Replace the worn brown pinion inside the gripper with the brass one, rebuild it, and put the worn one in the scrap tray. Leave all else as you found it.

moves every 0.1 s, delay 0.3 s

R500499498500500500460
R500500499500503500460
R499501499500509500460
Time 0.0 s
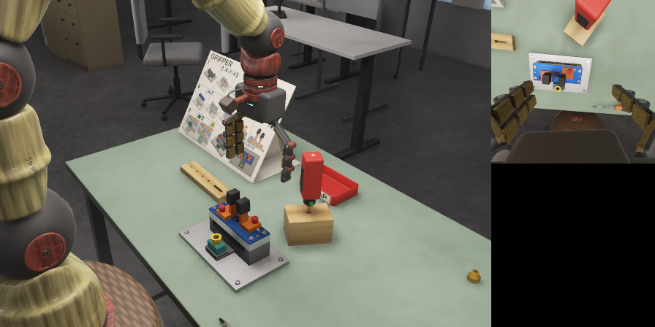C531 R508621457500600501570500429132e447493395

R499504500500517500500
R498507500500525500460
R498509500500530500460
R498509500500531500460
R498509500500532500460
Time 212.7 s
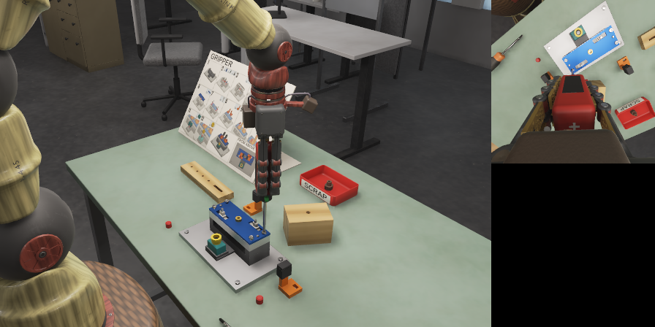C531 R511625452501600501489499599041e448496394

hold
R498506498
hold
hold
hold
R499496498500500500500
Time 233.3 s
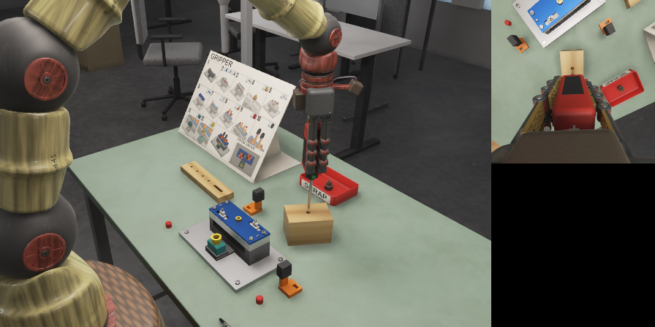C531 R539625474503600501490499599041e468506411

R500502499
R500503499
R499503498
R499502498
R499501498
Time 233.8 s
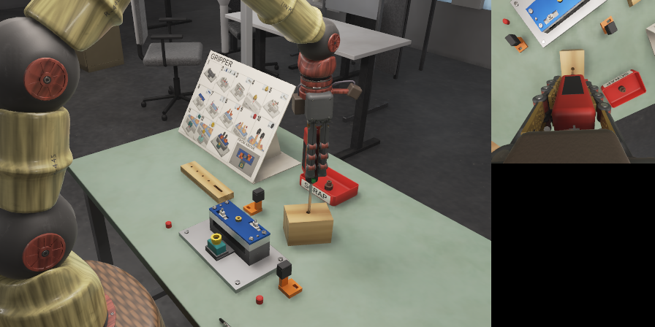C531 R538628474504600501490499599041e468507412

R500501499
R500502499
R500503499
R500498499
hold
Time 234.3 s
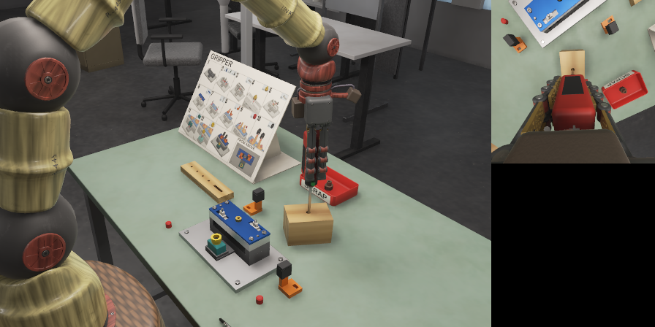C531 R538630474504600501490499599041e469507412

hold
hold
hold
hold
hold
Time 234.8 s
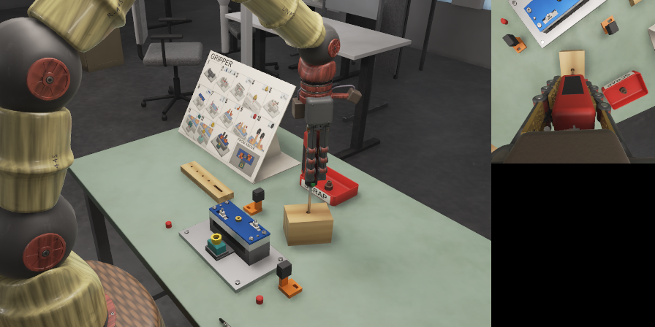C531 R538630474504600501490499599041e469508412

R500496499
R500495498
hold
R499497498
R499499498
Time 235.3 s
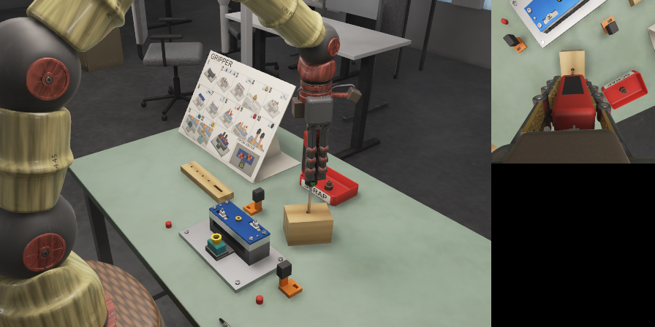C531 R538630474504600501490499599041e469507412

R499501499
R500502499
R500501499
hold
hold
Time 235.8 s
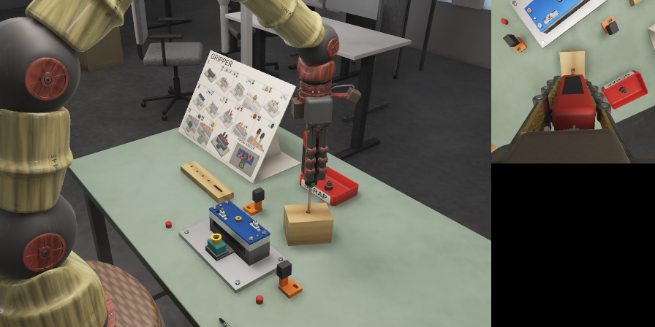C531 R538630474504600501490499599041e469507412

hold
R500507498
R500516498
R499523498
R500521499
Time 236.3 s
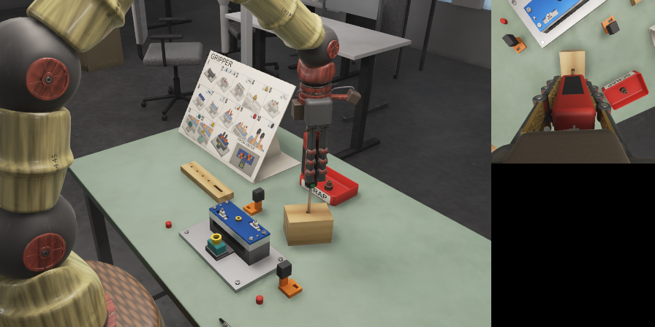C531 R538631474504600501490499599041e469507412

R499516499
R499509498
R499502498
hold
hold
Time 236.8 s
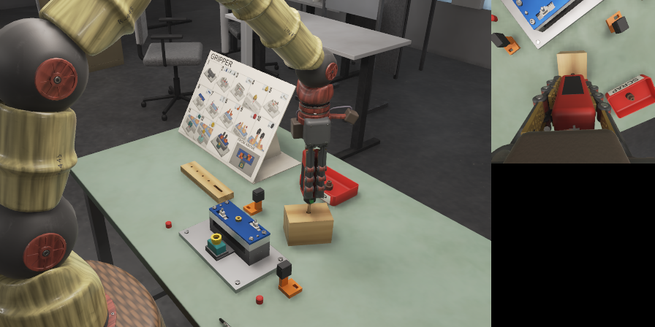C531 R538642474504600501490499599041e472512415

R500498499500500500521
hold
hold
hold
hold
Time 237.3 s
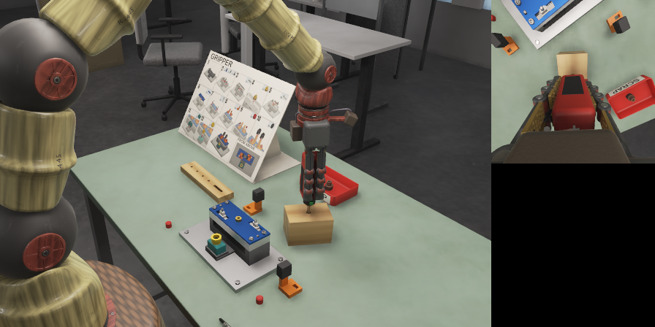C531 R538643474504600501490499599041e473512415

hold
hold
hold
R500489499
R500479499
R501469499
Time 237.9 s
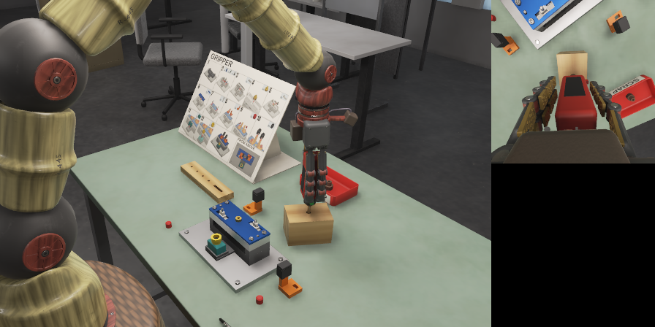C531 R538643474504600501490499599062e473512415

R500465498
R500463499
R500462500
R500464499
R500462498500501500479
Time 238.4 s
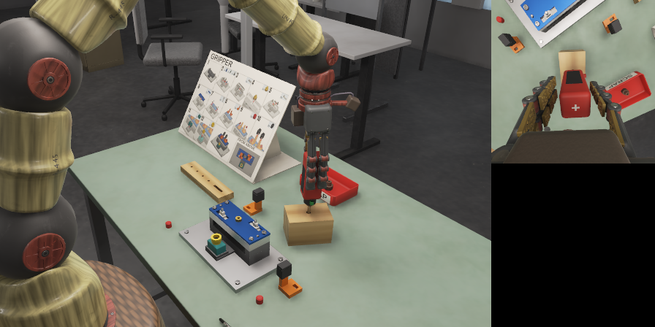C531 R538630474504600502490499599062e468507411

R499459495500507500500
R496458490500513501500
R491470477500516501500
R487488465500517501500
R483509456500519501500
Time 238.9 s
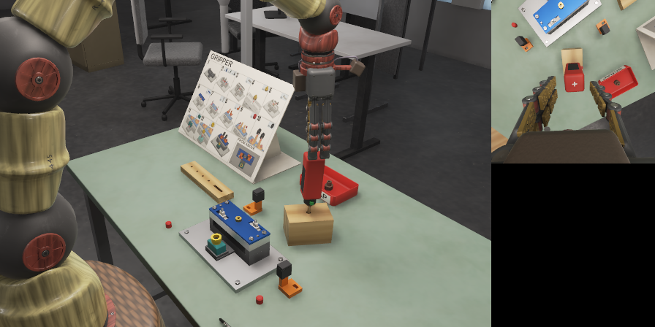C531 R538613473505600502494499600062e464502407

R482523454500521502500
R483531455500521502500
R483533457500521501500
R483536459499521501500
R484539461499521501500
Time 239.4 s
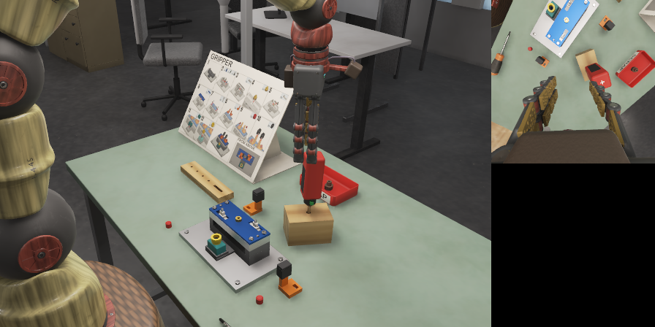C531 R531610456503600501527498596059e455496396

R486543467499521501500
R488547472499522501500
R492550480499521501500
R494549486500519500500
R496539493500514500500
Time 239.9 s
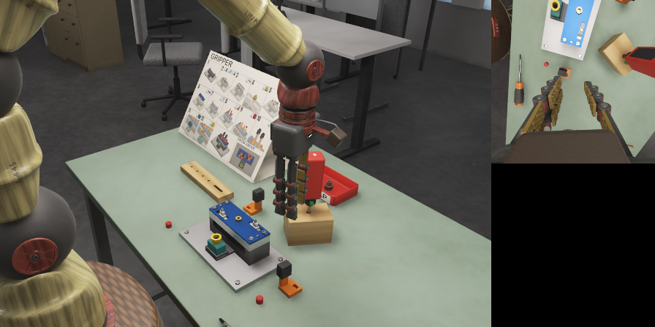C531 R523631436501600501561499579042e454497391

R497526496500508500500
R499511499
R499502499500501499500
hold
hold
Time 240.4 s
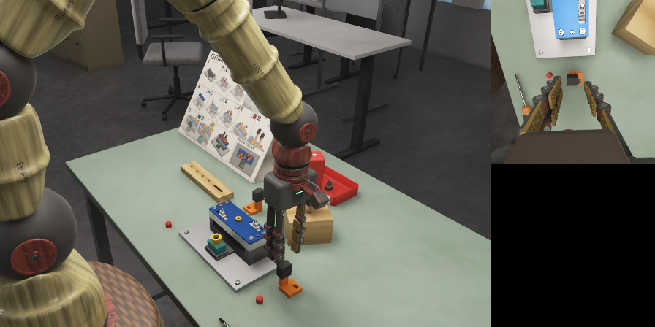C531 R521653430500600500581500558041e464504395

R499509499
R499519499500499500500
R499522498
R500517499
R499509499
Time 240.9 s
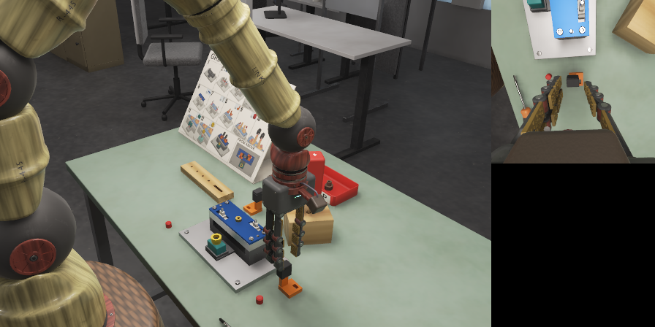C531 R521655430501600500582500557041e465505396

R499501499
hold
R499498499500500500478
hold
hold
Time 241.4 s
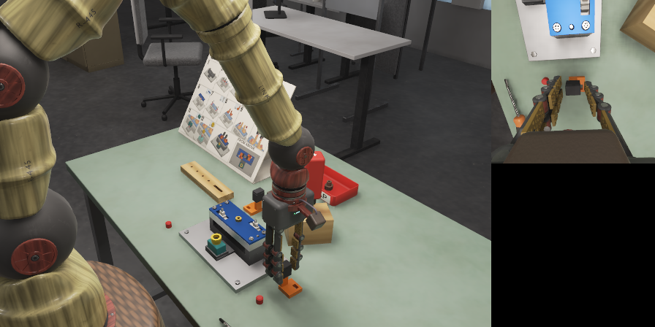C531 R521663430500600500581500558041e469509399

hold
hold
hold
hold
hold
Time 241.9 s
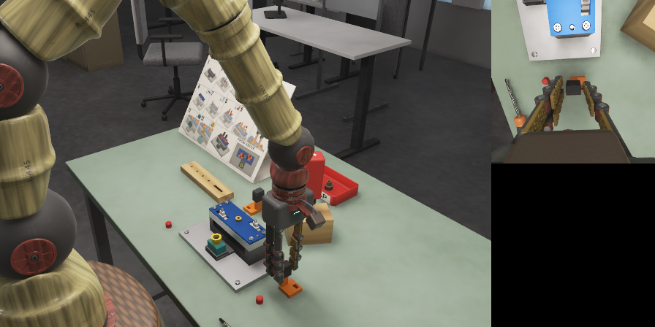C531 R521663430500600500581500558034e469509399

R500498499500500500492
hold
hold
R499499499
hold
hold
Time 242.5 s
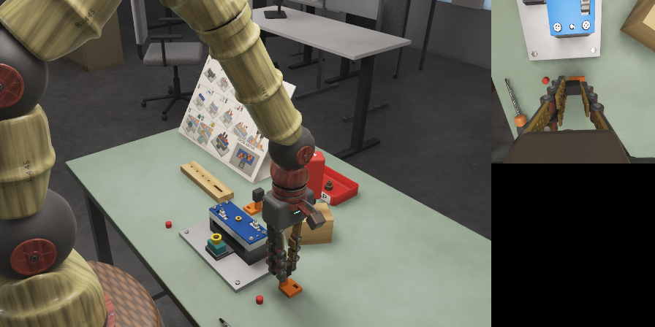C531 R521663429500600500581500558025e469509399

hold
R499488500
R499476501
R497460504
R492452508
R488449516500499500500
R483453524
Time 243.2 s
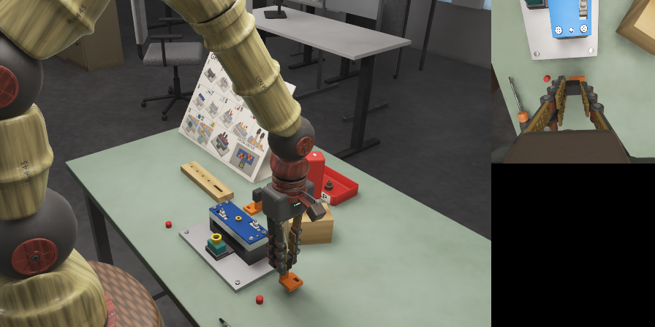C531 R521657430500600500581500558025e466507397

R478460531500499501500
R474467536
R471474540
R471482540500499501500
R475500534
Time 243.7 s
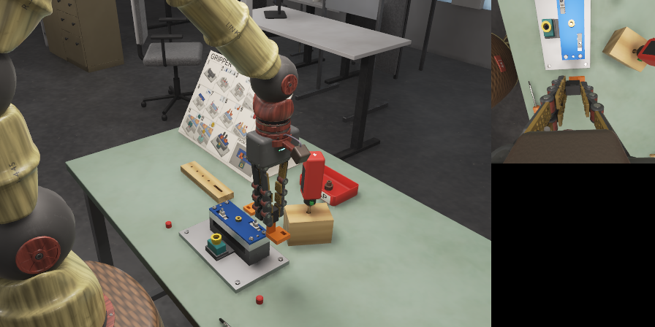C531 R511633443501600500581499559025e449496392

R481517525501499501500
R489525513
R496523503
R499513498
hold
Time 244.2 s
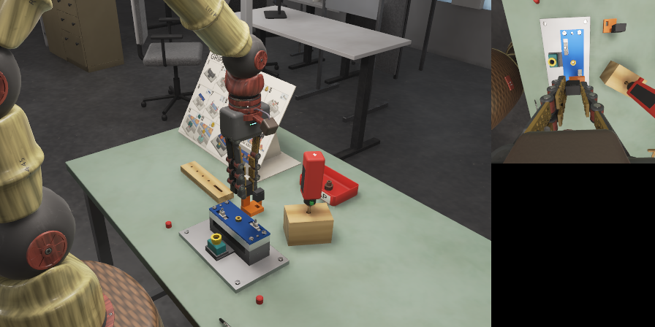C531 R500633459501600499580500560025e447497397

hold
R499499499
hold
hold
R501499499
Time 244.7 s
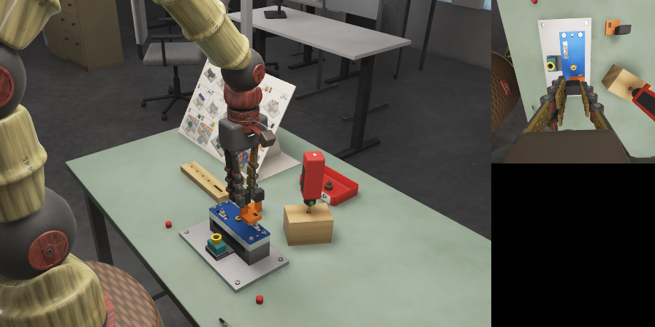C531 R500638459500600500580500560025e449499400

R501499499
hold
hold
R500499498
R500500499500501500500
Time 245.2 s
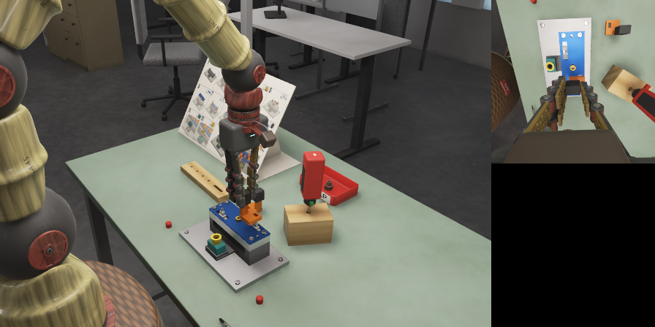C531 R500639459500600500580500560025e449499401

R500502499
R500503499500501500500
R500503499
R500502498
R500502498
R500503498
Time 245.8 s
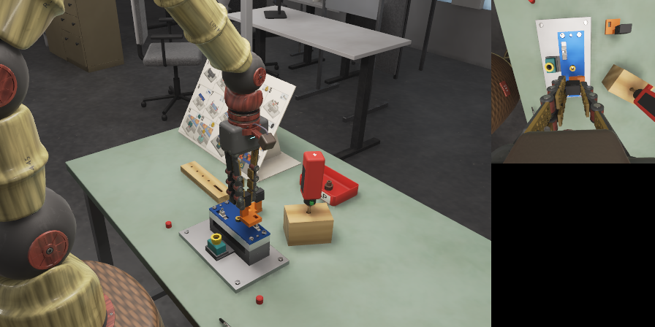C531 R500640459500600500581500559025e450500401

R500503499
R500503499
R500503499501500500500
R500503498
R500503498
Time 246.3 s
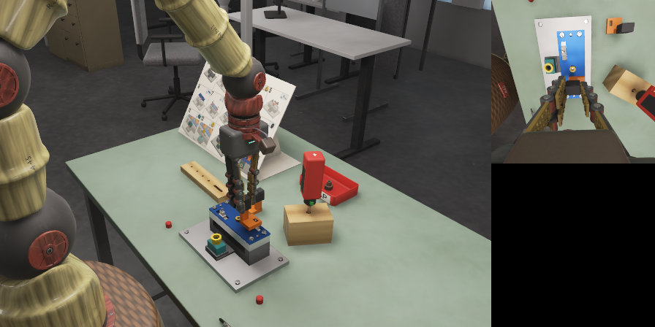C531 R500642459500600500581500559025e451500402

hold
R500498499
hold
hold
hold
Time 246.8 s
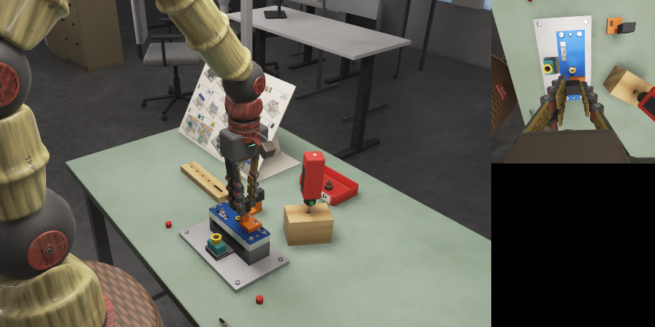C531 R500644459500600500581500559025e452501403

hold
hold
R500499498500500500514
hold
hold
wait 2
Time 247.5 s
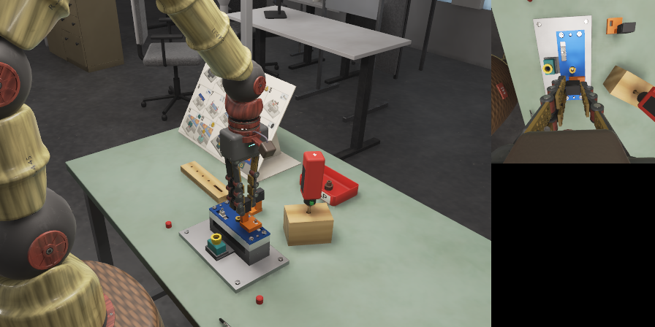C531 R500644459500600500581500559025e452501403

hold
R500498499
hold
hold
hold
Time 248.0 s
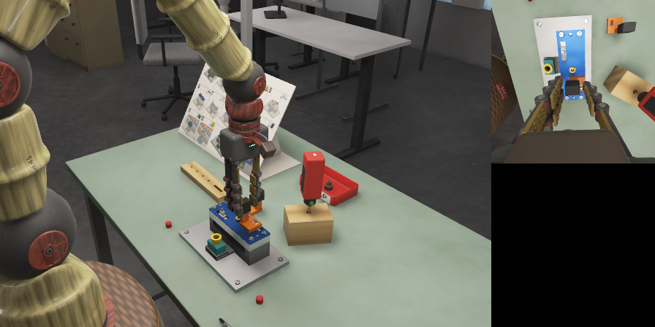C531 R500644459500600500581500559040e452501403

hold
hold
R500498498
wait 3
R500489499
R500480499500501500505
R500473499500505500500
R500474500500510500500
R502479505500520500500
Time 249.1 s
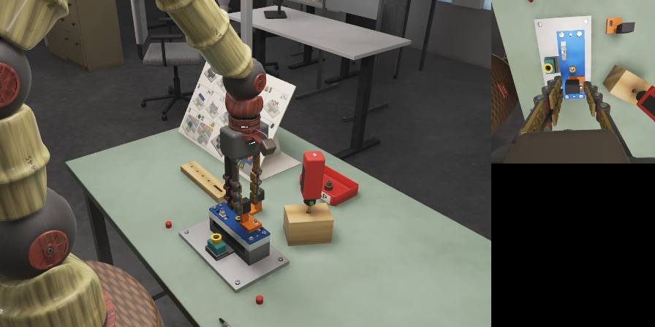C531 R500640460500600500581500558040e450500401

R503486510500529500505
R504494515500534500500
R504499517500534500497
R504501517500534500500
R504502515500534500500
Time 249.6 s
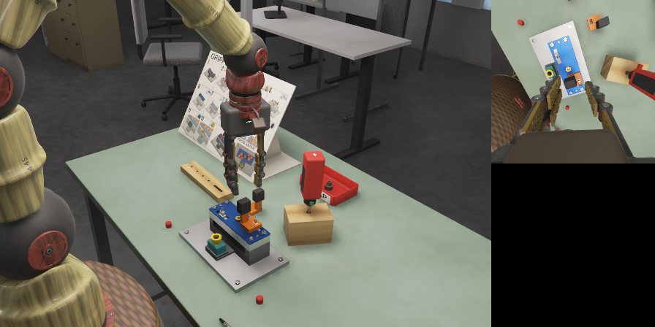C531 R501631463500600500596500529045e448497399

R504503515500534499500
R504505515501534499500
R504505516501534499500
R504506515501534500500
R504506516500534500500
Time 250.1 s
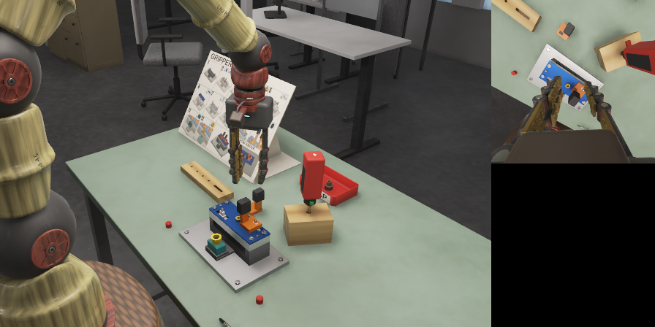C531 R503633472500600499595500467042e452500406

R504507515500534500500
R504506515501534499500
R503506515501534499500
R503506514501534500500
R504507515501534500500
